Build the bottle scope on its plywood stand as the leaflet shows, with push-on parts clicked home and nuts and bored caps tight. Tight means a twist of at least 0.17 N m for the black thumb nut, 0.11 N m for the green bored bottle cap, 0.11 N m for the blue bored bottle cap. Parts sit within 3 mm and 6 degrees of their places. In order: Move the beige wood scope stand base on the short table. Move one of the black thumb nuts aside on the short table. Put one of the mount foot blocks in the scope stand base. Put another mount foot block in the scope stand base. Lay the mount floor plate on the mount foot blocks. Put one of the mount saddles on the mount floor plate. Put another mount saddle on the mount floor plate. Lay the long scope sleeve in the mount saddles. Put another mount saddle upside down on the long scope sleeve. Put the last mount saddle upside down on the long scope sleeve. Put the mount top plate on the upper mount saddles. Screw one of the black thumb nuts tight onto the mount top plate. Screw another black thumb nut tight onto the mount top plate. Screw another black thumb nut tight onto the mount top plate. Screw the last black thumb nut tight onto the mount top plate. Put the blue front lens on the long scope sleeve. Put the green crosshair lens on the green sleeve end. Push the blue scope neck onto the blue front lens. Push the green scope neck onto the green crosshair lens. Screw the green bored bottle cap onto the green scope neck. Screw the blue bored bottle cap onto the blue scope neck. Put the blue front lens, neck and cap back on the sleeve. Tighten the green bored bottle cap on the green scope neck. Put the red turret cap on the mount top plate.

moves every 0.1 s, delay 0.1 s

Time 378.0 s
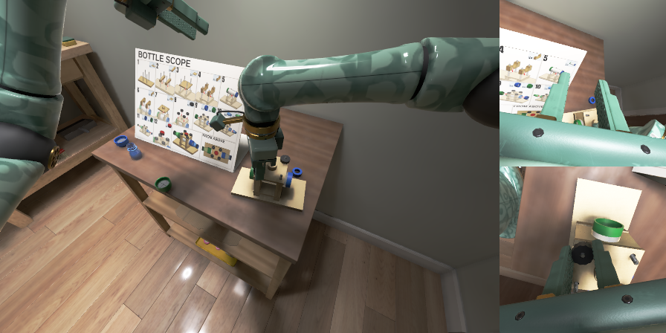C547 R503591331500600501499499600024e569522304 L474527370564561547575465444031e410549307 E503548

R499500498500557501500
R499500498500557500500
R499500498499553500500e487479494
R499500498499534500500
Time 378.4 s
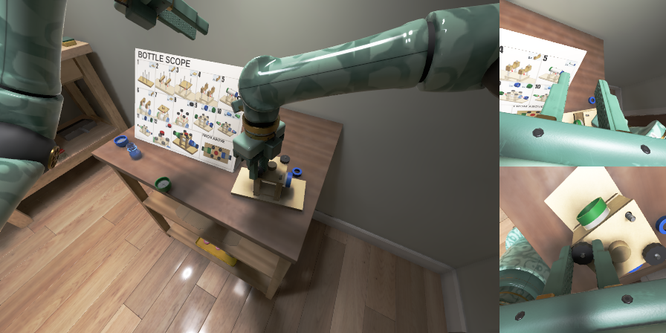C547 R503591331501600501582499557024e564511301 L474527370564561547575465444031e410549307 E503548

hold
R499500498500501500500
hold
hold
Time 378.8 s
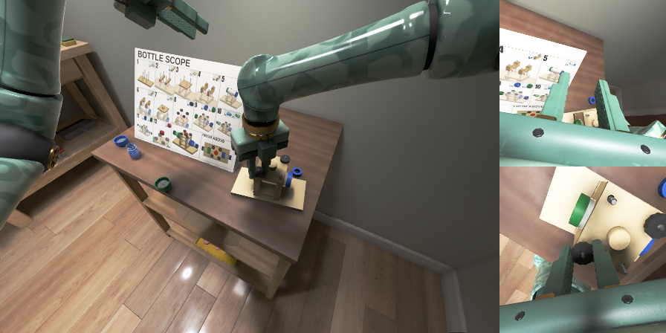C547 R503591331501600500592499540024e563509300 L474527370564561547575465444031e410549307 E503548

R499500498500499500514
R498500498500499500507
hold
hold
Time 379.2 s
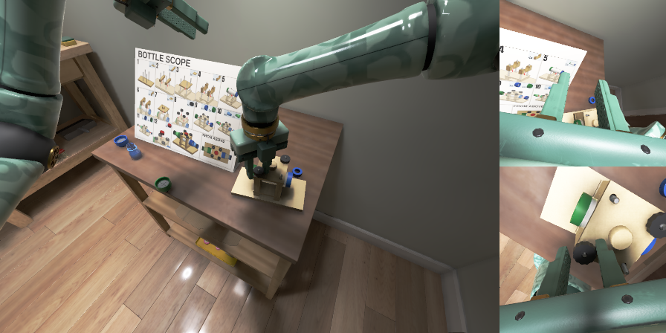C547 R503591331501600500592499540031e563509300 L474527370564561547575465444031e410549307 E503548

R501498500500496500500
R500495499500476500500
R500493499500454500500
R500494499500445500500
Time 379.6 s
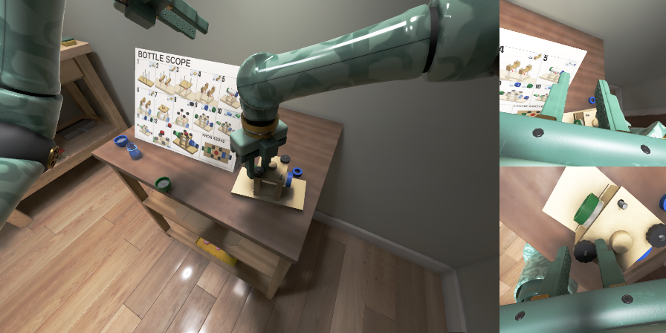C547 R503590331501600500572499570031e566513301 L474527370564561547575465444031e410549307 E503548

R500496500500443500500
R500498500500443500500
R500499499500442500500e506518504
R500500499501443500500
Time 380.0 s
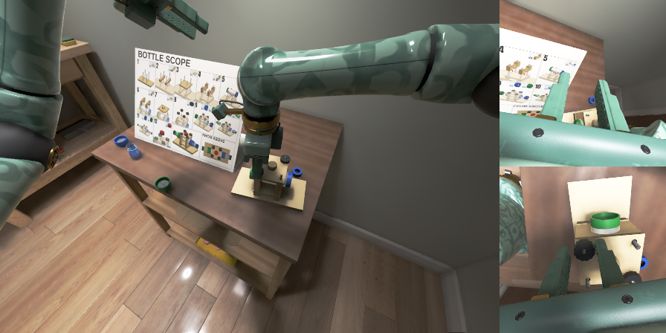C547 R503589331500600500503500600031e569520303 L474527370564561547575465444031e410549307 E503548

R500500499501444500500
R500500500500444499500
R500500500500443499500
R500500499500443500500
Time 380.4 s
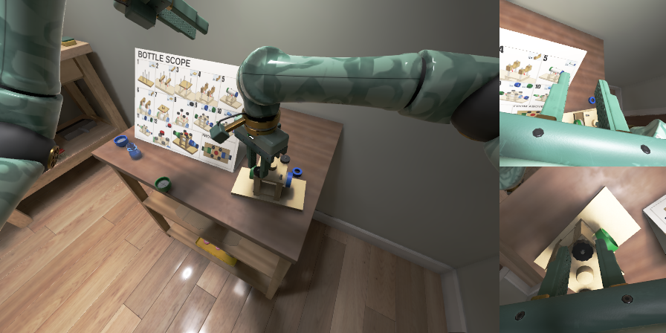C547 R503589331500600500419500558031e571531305 L474527370564561547575465444031e410549307 E503548

R501500499501443500500
R501500499501443500500
R500499499500443500500
R500499499500443500500
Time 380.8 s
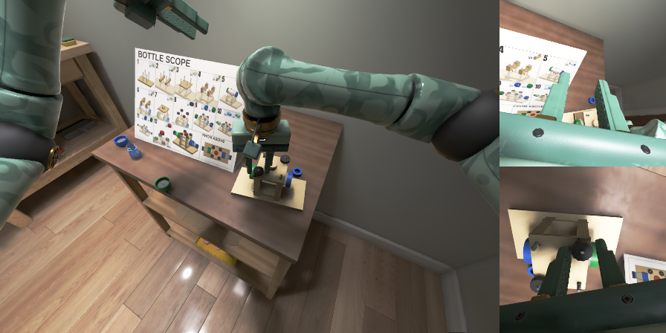C547 R503588331499600499403499475031e571539305 L474527370564561547575465444031e410549307 E503548

R500500499500443500500
R500502499500443500500
R500503500501443500500
R500504500501443500500
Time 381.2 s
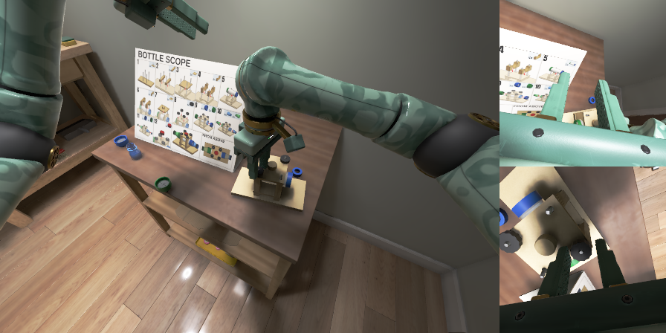C547 R503589331500600499447499415031e570546305 L474527370564561547575465444031e410549307 E503548

R500506499500446499469
R500504499500467499500
R499501499500489500500
hold
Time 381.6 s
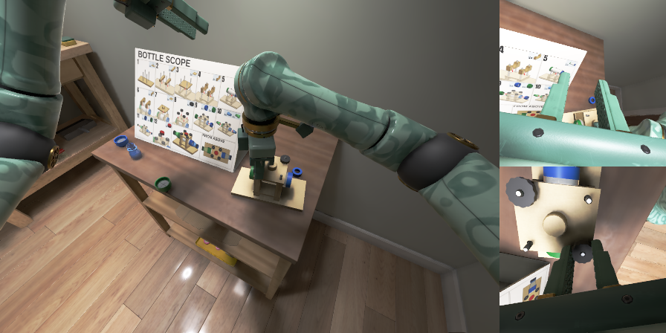C547 R503590331501600499507499400022e568554305 L474527370564561547575465444031e410549307 E503548

R499501498500505500500
R499501498500525500500
R499501498500546500500
R499501498500557500500e505485501
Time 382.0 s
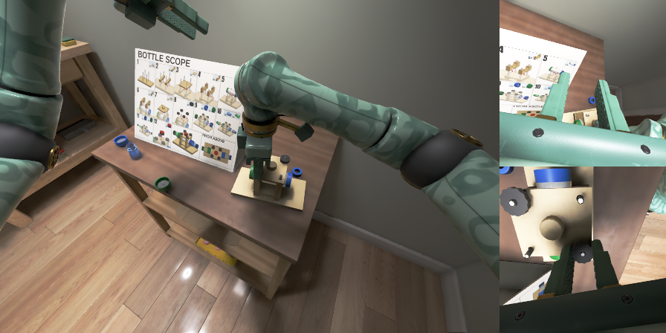C547 R503590331500600499472500404022e569550305 L474527370564561547575465444031e410549307 E503548

R499501498500559500500
R499501498500558501500
R499501498500558501500
R499501498500559500500
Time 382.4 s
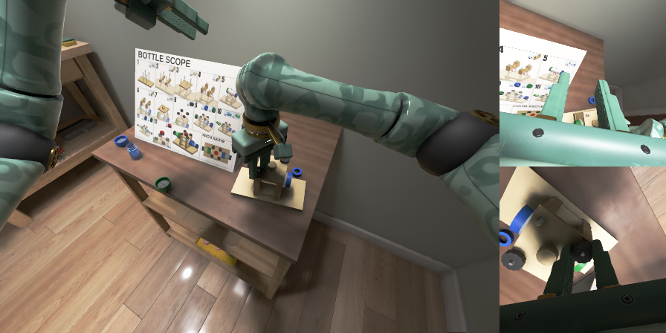C547 R503591331500600500414500449022e570545305 L474527370564561547575465444031e410549307 E503548

R499501498499559500500
R499501498499559501500
R499501498500559501500
R499501498500559500500
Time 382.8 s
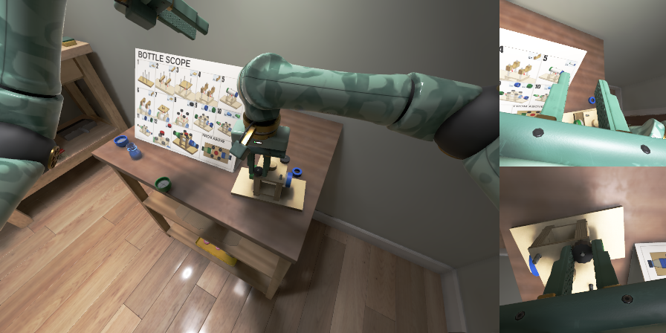C547 R503591331500600501410500544022e571534305 L474527370564561547575465444031e410549307 E503548

R498501498499559501500
R498501498499558501500
R498501498500558501500
R498501498500559501500
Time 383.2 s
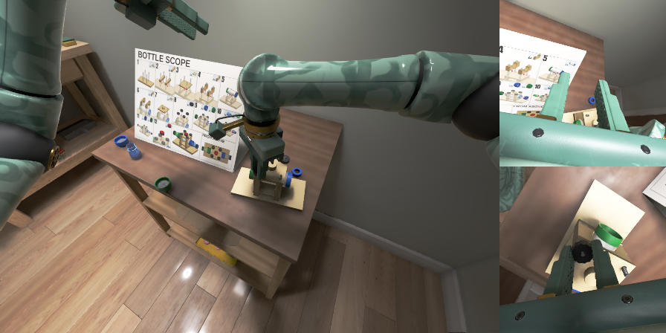C547 R503591331500600501475499597022e570526304 L474527370564561547575465444031e410549307 E503548

R498501498500559501500
R498501498499560501500
R498501498499559501500
R499501498500558501500e490477494
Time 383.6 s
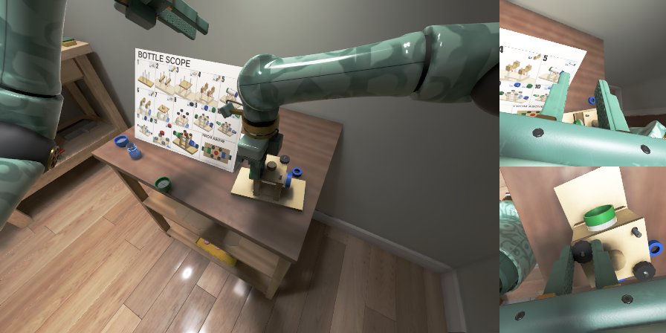C547 R503591331501600500559499581022e567517303 L474527370564561547575465444031e410549307 E503548

R499501498500555501500
R499501499500535501500
hold
hold
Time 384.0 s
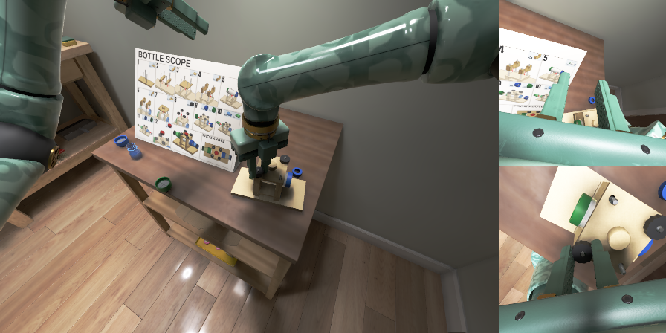C547 R503591331501600500591499542022e564511301 L474527370564561547575465444031e410549307 E503548

R499501499500502500500
hold
hold
R499501498500501500515
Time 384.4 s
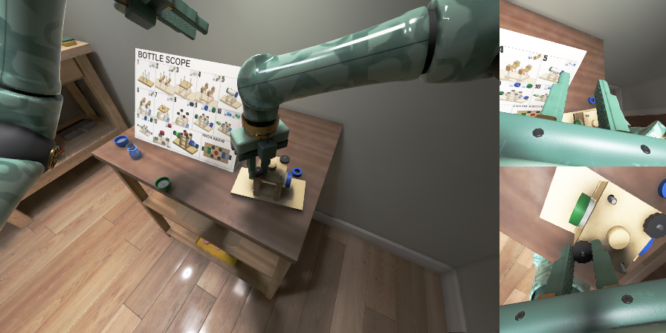C547 R503591331501600500591499541022e564511301 L474527370564561547575465444031e410549307 E503548

R499501498500501500509
hold
R500499500
R500498500500496500500
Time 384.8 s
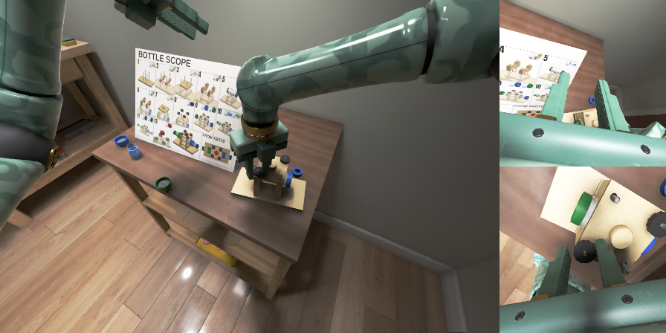C547 R503591330501600500591499540031e564511301 L474527370564561547575465444031e410549307 E503548

R500496500500476500500
R500494500500455500500
R500495500500445500500
R500496500500443500500
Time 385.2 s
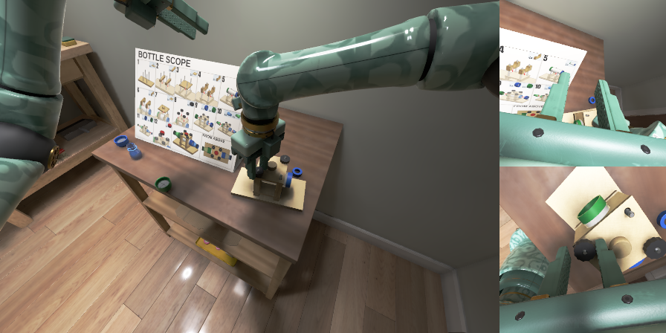C547 R503589331501600500555499584031e567517302 L474527370564561547575465444031e410549307 E503548

R500498499500443500500
R500499499501443500500e505518504
R500500499500443500500
R500500499500443500500
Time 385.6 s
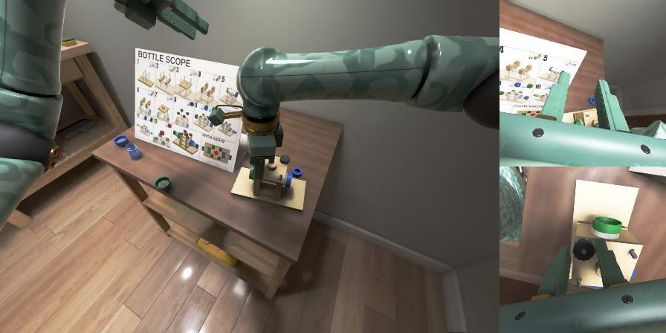C547 R503589331500600500471500596031e570525304 L474527370564561547575465444031e410549307 E503548

R500500500500443500500
R500500500501443500500
R501500499501443500500
R500500498500443500500
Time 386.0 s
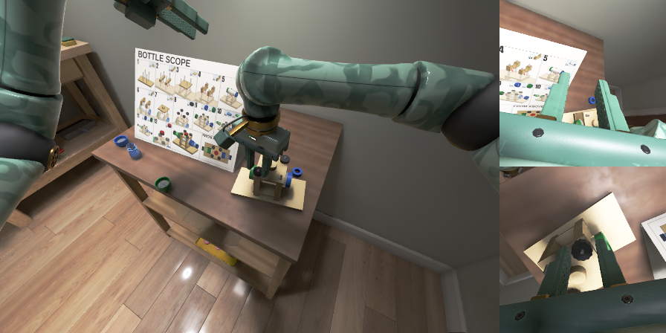C547 R503589331499600500408499539031e571535305 L474527370564561547575465444031e410549307 E503548

R500500499500443499500
R500500500501443500500
R500500500500443500500
R500500499500443500500
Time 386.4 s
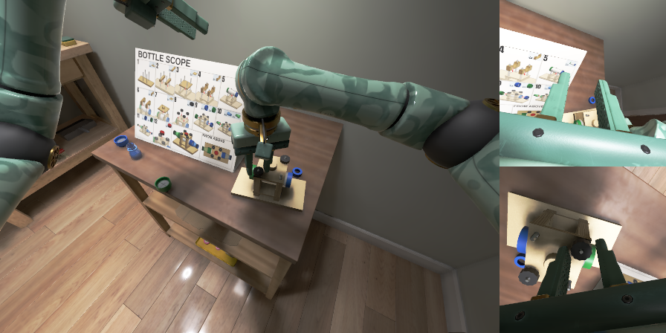C547 R503589331500600499411499455031e570543305 L474527370564561547575465444031e410549307 E503548

R500501499500443500500
R500503499501443500500
R500505499501443500500
R500506499500447500469
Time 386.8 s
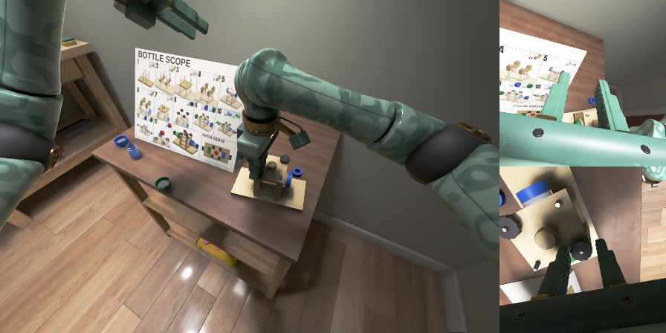C547 R503590331500600499467499406031e569550305 L474527370564561547575465444031e410549307 E503548

R500504499500467499500
R500501499
R500500499500499500500
R500500498500504500500
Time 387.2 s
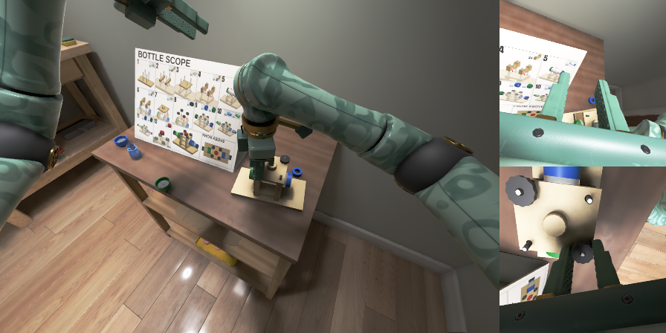C547 R503591331500600499507499400024e567555304 L474527370564561547575465444031e410549307 E503548

R500500498500525500500
R500500498500547500500
R500500498500556500500e505485502
R500500498500558500500
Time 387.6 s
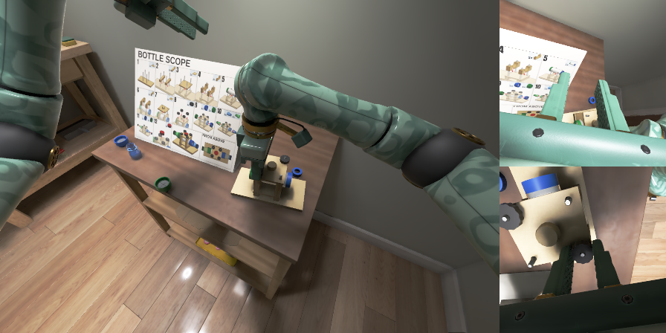C547 R503591331500600500453500412024e569550305 L474527370564561547575465444031e410549307 E503548

R500500498500559501500
R499500498500559501500
R499500498499559500500
R499500498499558500500
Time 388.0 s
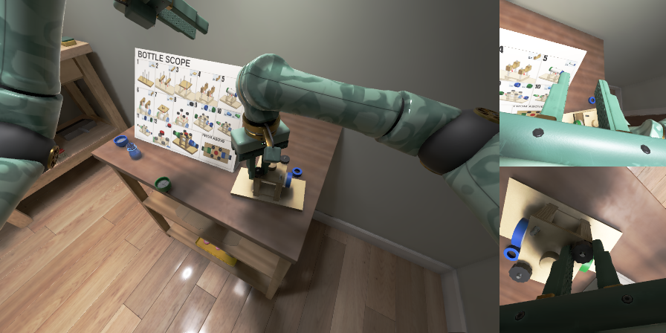C547 R503591331500600500402500480024e571542305 L474527370564561547575465444031e410549307 E503548

R499500498499559500500
R499500498500559500500
R499500498500559501500
R499500498500559501500
